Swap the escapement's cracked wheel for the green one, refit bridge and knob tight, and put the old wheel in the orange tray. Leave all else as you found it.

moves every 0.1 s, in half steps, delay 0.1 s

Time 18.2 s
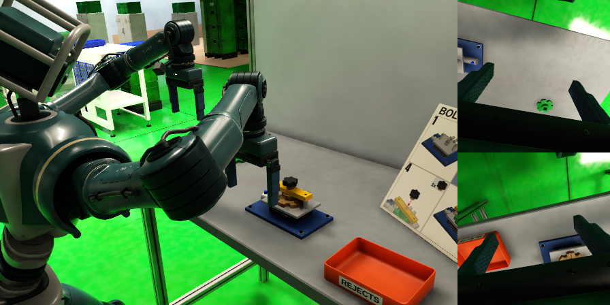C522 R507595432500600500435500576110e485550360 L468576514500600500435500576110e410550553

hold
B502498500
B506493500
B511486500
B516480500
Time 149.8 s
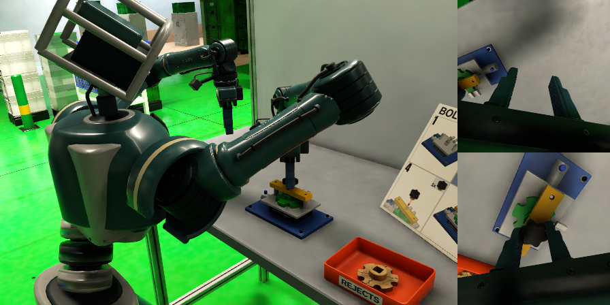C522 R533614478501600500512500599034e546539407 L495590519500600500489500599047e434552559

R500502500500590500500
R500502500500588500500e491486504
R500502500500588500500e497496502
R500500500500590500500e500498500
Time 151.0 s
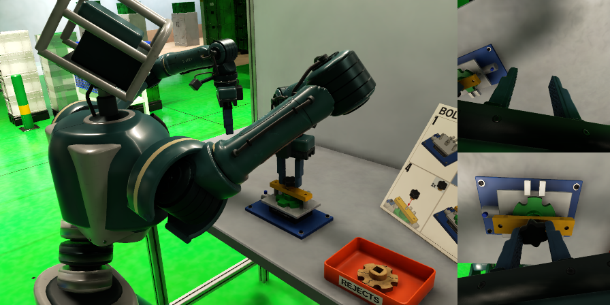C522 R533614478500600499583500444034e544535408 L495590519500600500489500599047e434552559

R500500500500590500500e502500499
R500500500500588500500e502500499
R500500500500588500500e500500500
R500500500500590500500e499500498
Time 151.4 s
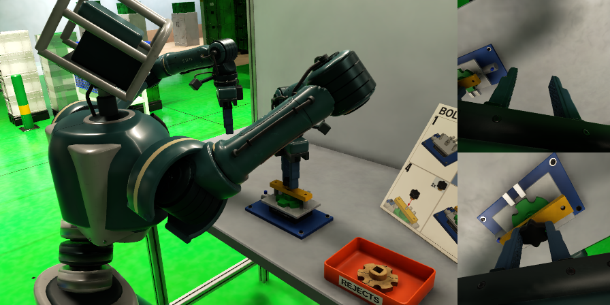C522 R533614478499600500521500402034e544535408 L495590519500600500489500599047e434552559

R500500500500590500500e500500500
R500502500500590500500e500500500
R500502500500588500500e500500500
R500502500500590500500e500500500
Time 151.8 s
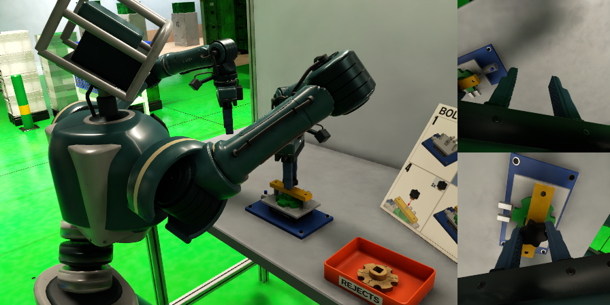C522 R533614478499600500455500411034e544535408 L495590519500600500489500599047e434552559

R500500500500590500500e500500500
R500500500500568500500e500502500
R500500500500532500500
hold
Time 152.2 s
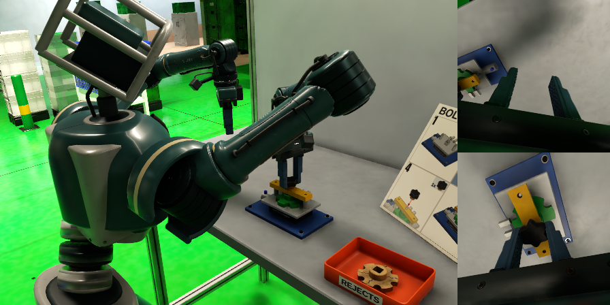C522 R533614478499600500415500448034e544535408 L495590519500600500489500599047e434552559

hold
hold
R500500500500500500519
hold
hold
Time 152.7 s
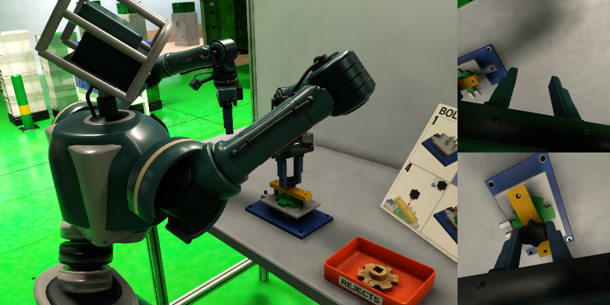C522 R533614478499600500414500449040e544535408 L495590519500600500489500599047e434552559

hold
hold
hold
R500500500500476500500
R500500500500432500500e512516497
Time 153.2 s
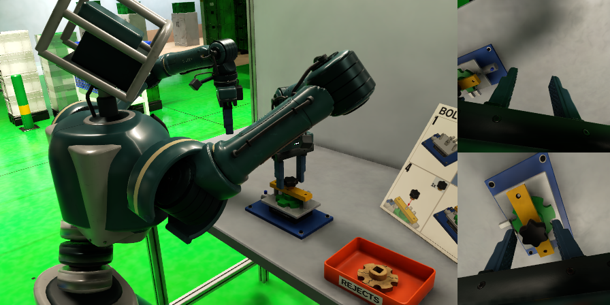C522 R533614478499600500414500449053e544535408 L495590519500600500489500599047e434552559

R500500500500404500500
R500500500500396500500e516526495
R500500500500396500500
R500500500500394500500
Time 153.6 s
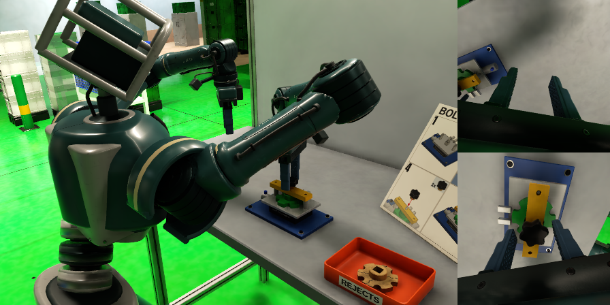C522 R533614478499600500461500408053e547539407 L495590519500600500489500599047e434552559

R500500500500394500500e512522497
R500500500500394500500
R502500499500394500500e509522496
R500500500500394500500
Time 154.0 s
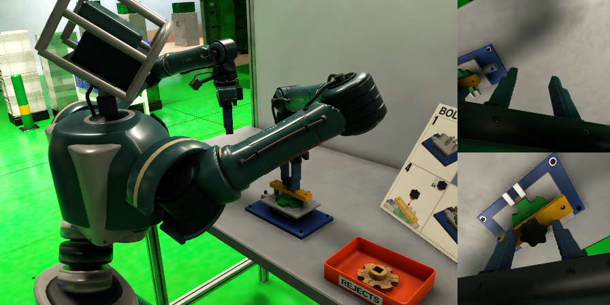C522 R533614478499600499539500408053e549544407 L495590519500600500489500599047e434552559

R501500502500394500500e500500500
R501500502500396500500
R500500500500394500500
R499500498501394502500e501498497
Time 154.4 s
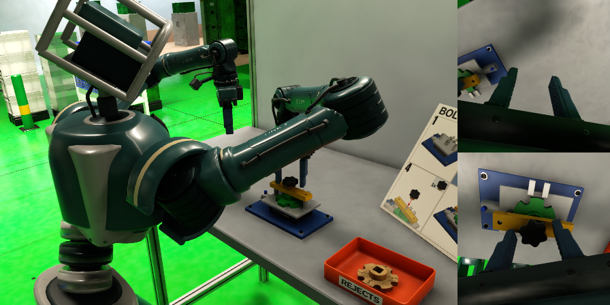C522 R533614478500600499590500455053e549545407 L495590519500600500489500599047e434552559

R499500498501394502500
R498500501500394500500e497496499
R500500500500394500500
R501500502500394500500
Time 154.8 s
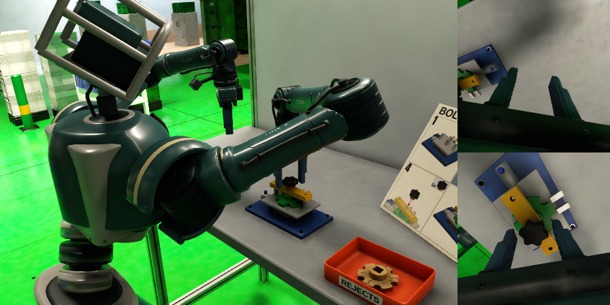C522 R533614478500600499590500543053e549545406 L495590519500600500489500599047e434552559

R500500500500394500500e500498500
R500500500500396500500
R500500500500394500500
R500502500500394500500e497494499
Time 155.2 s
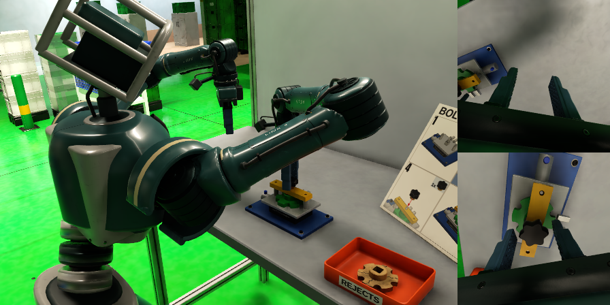C522 R533614478501600500532500595053e550546406 L495590519500600500489500599047e434552559

R500500500500396500500
R500498500500394500500
R500502500500394500500e500500500
R500502500500396500500
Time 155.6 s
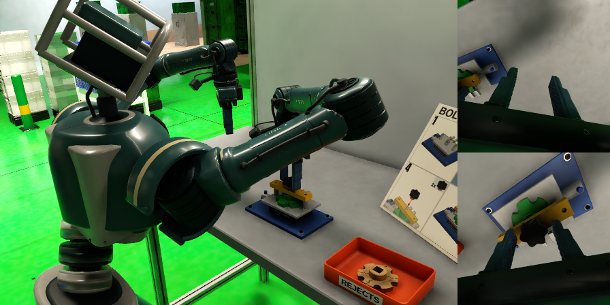C522 R533614478501600500453500588053e550546406 L495590519500600500489500599047e434552559

R500500500500418500500
R500500500500462500500
R500500500500490500500
hold
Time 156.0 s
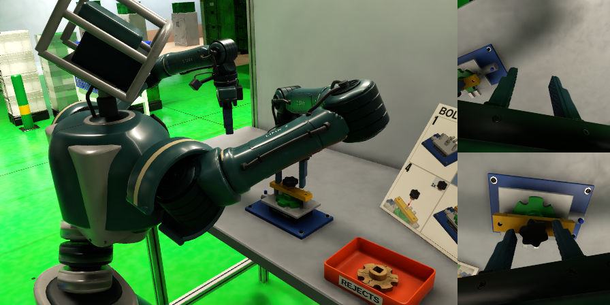C522 R533614478500600501413500549053e550546406 L495590519500600500489500599047e434552559

hold
R500500500500502500460
R500500500500502500460
R500500500500500500460
R500500500500500500460
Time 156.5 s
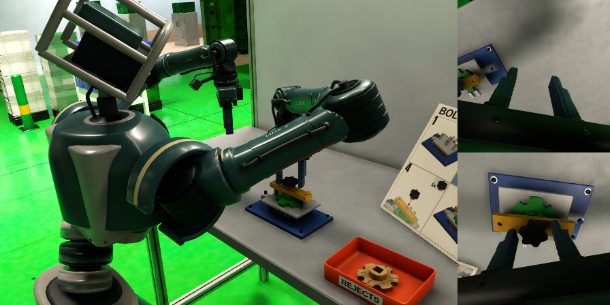C522 R533614478500600501413500549044e550546406 L495590519500600500489500599047e434552559

R500500500500500500465
hold
R500500500500502500500
R500500500500516500500
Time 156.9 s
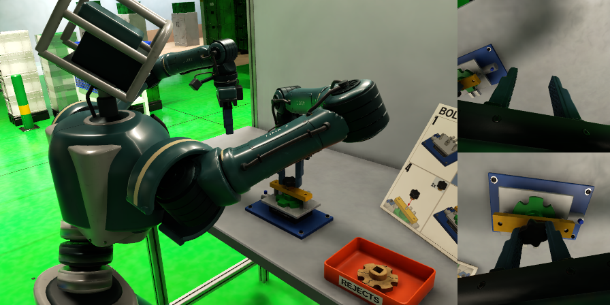C522 R533614478500600501413500549034e550546406 L495590519500600500489500599047e434552559

R500500500500534500500
R500500500500558500500
R500500500500578500500e497488502
R500500500500588500500
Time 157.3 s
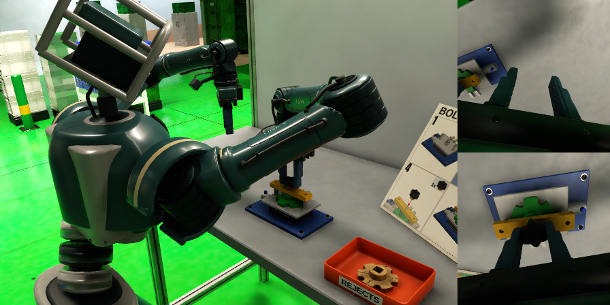C522 R533614478500600501434500575034e549544406 L495590519500600500489500599047e434552559

R500500500500590500500
R500500500500590500500e489484502
R500502500500590500500
R500500500500590500500
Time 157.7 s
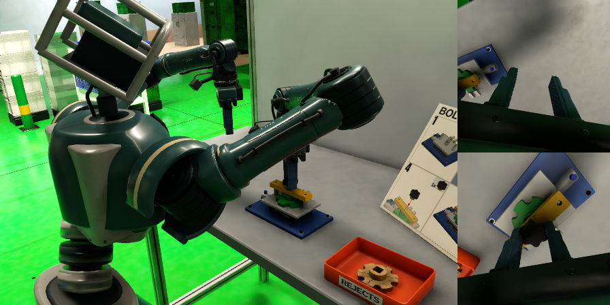C522 R533614478501600500496500600034e547541407 L495590519500600500489500599047e434552559

R500500500500592500500e491482504
R500500500500592500500
R500500500500590500500
R500500500500588500500e494490502
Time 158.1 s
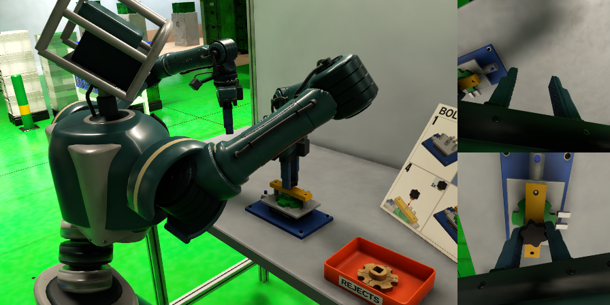C522 R533614478501600500561500579034e545537408 L495590519500600500489500599047e434552559

R500500500500590500500e500500500
R500500500500590500500e500500500
R500500500500590500500e499500498
R500500500500592500500e499500498
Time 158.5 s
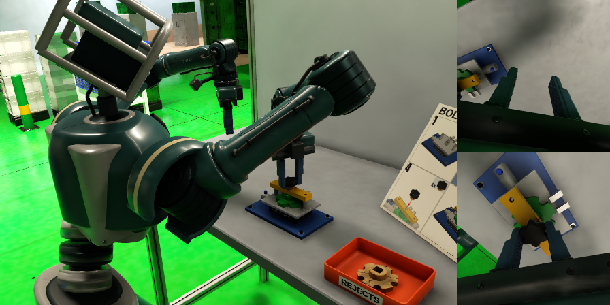C522 R533614478500600499595500531034e544535408 L495590519500600500489500599047e434552559

R500500500500590500500e500500500
R500500500500590500500e502500499
R500500500500590500500e502500499
R500500500500590500500e500500500
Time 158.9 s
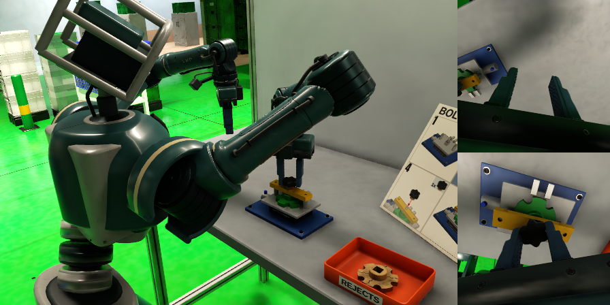C522 R533614478500600499590500456034e544535408 L495590519500600500489500599047e434552559

R500500500500584500500e500500500
R500500500500552500500
R500500500500518500500
hold
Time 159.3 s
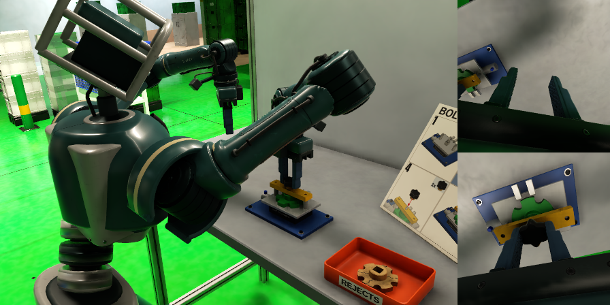C522 R533614478499600500559500419034e544535408 L495590519500600500489500599047e434552559

hold
R500500500500518500500e502504499
R500500500500534500500
R500500500500540500500e500502500
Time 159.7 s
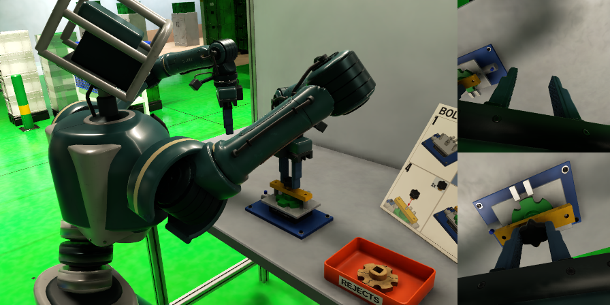C522 R533614478499600500554500416034e544535408 L495590519500600500489500599047e434552559

R500500500500540500500
R500500500500540500500e502500499
R500500500500540500500
R500500500500540500500e502500499
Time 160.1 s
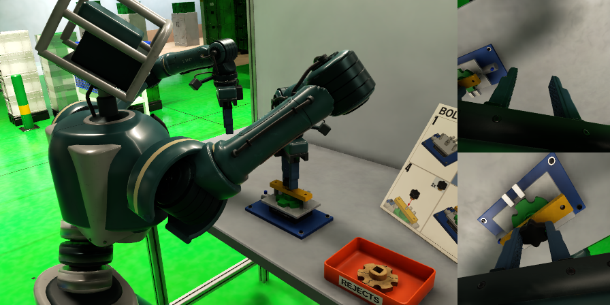C522 R533614478499600500523500403034e544535408 L495590519500600500489500599047e434552559

R500500500500538500500
R500500500500526500500e500502500
hold
hold
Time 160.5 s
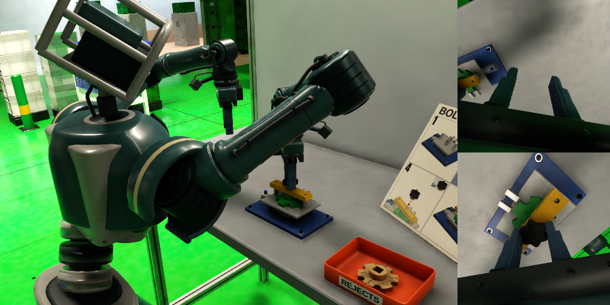C522 R533614478499600500503500400034e544535408 L495590519500600500489500599047e434552559

hold
R500500500500512500500
R500500500500522500500e500498500
R500500500500528500500
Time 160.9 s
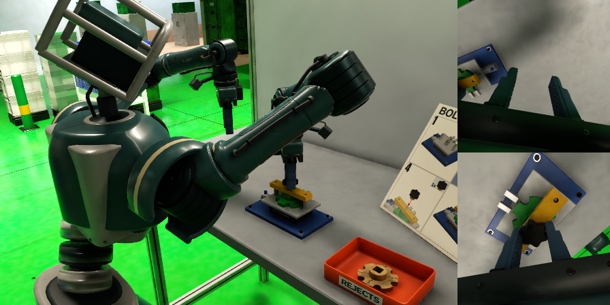C522 R533614478499600500498500400034e544535408 L495590519500600500489500599047e434552559

R500500500500526500500e500500500
R500500500500518500500
hold
hold
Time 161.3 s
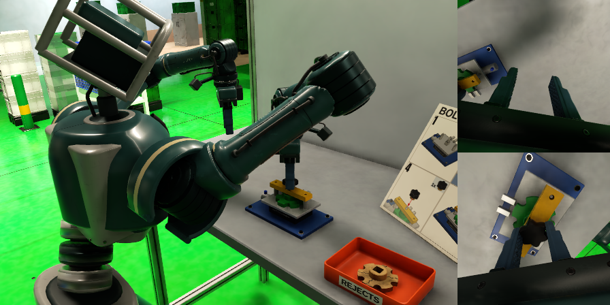C522 R533614478499600500486500401034e544535408 L495590519500600500489500599047e434552559

R500500500500514500500
R500500500500524500500e500500500
R500500500500528500500
R500500500500528500500
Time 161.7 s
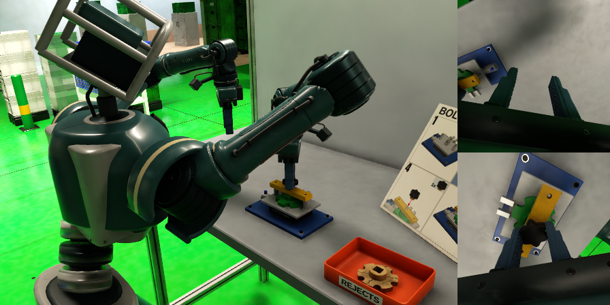C522 R533614478499600500477500403034e544535408 L495590519500600500489500599047e434552559

R500500500500520500500e500500500
hold
hold
R500498500500506500500
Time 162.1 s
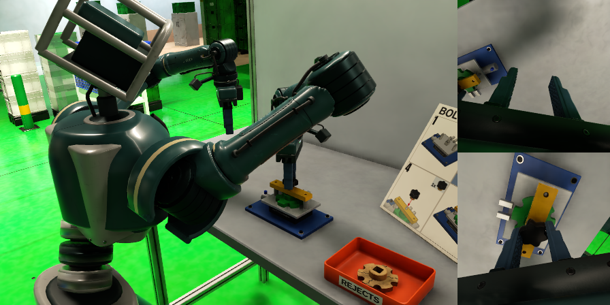C522 R533614478499600500470500405034e544535408 L495590519500600500489500599047e434552559

R499496498500504500500
R499494498
R500492500500502500500
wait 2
R500494500
R500498500500502500526
hold
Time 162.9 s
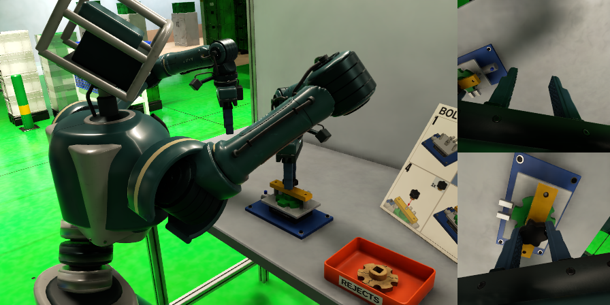C522 R533614478499600500470500405034e544535408 L495590519500600500489500599047e434552559

hold
hold
hold
hold
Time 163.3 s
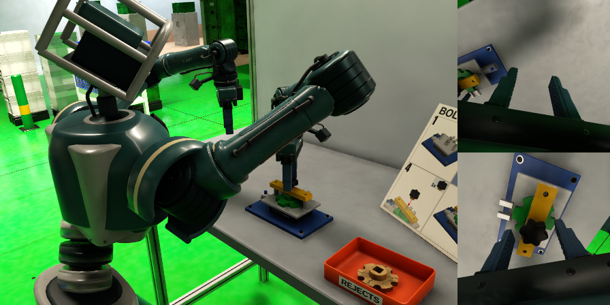C522 R533614478499600500469500405060e544535408 L495590519500600500489500599047e434552559

hold
R500494500
R500486500
R500476500
R500468500e503502491
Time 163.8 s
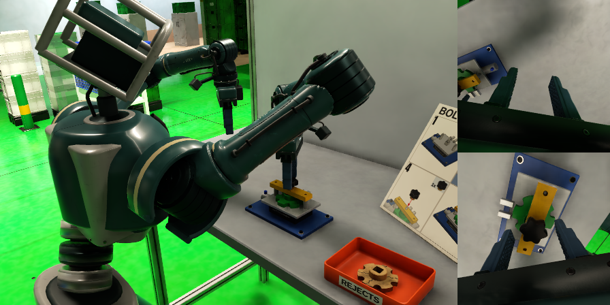C522 R533612478499600500469500405060e544535408 L495590519500600500489500599047e434552559

R500466500e507512488
R501466497500500500504
R501466494
R502466489500500500513
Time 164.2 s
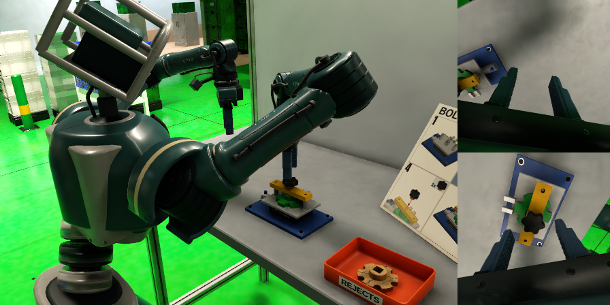C522 R533604478499600500469500405064e544535405 L495590519500600500489500599047e434553559

R503470479e501498476
R506468472500500500513
R507468467
R506466465500500500515
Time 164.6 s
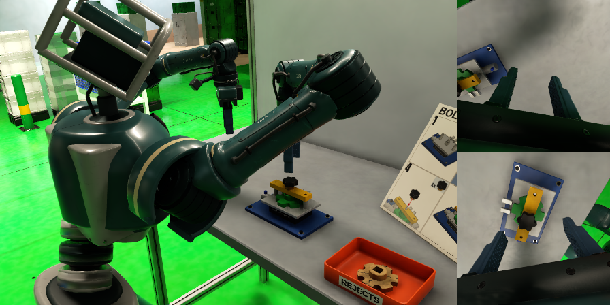C522 R534597473499600500469500405086e543534400 L495590519500600500489500599047e434552559

R507468464
R507470464500498500512
R507474467
R507478471497500499504
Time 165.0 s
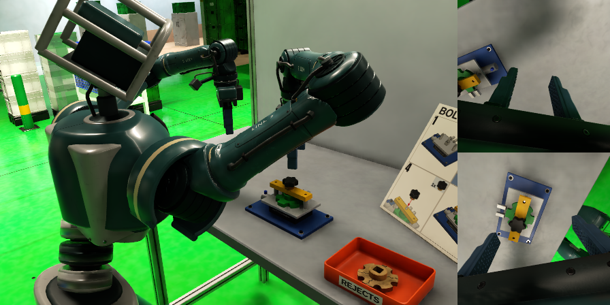C522 R535591466499600501470501405106e541533391 L495590519500600500489500599047e434552559

R506484479
R504490488
Re503508493
hold
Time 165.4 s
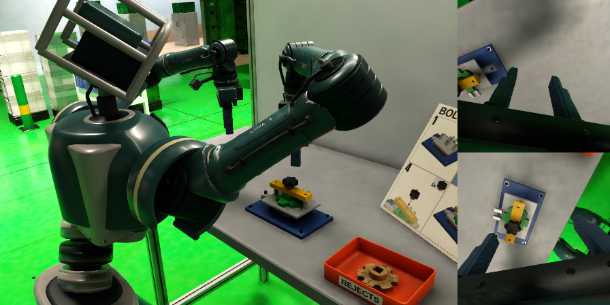C522 R536587461500600500470500405110e540533386 L495590519500600500489500599047e434552559

R500500500
hold
hold
hold
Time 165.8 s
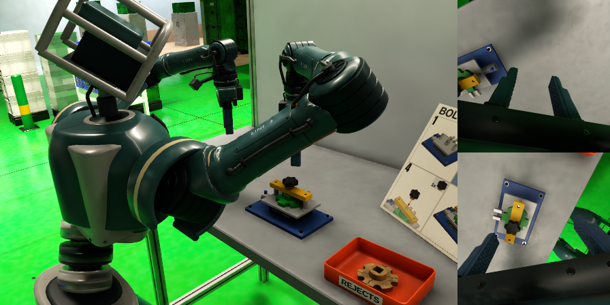C522 R536587461500600500470500405110e541534386 L495590519500600500489500599047e434552559

hold
hold
hold
hold
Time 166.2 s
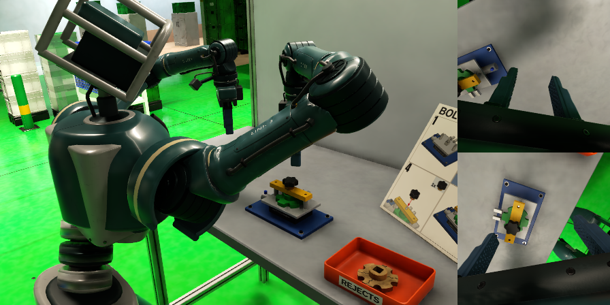C522 R537587461500600500470499405110e541534386 L495590519500600500489500599047e434552559

done
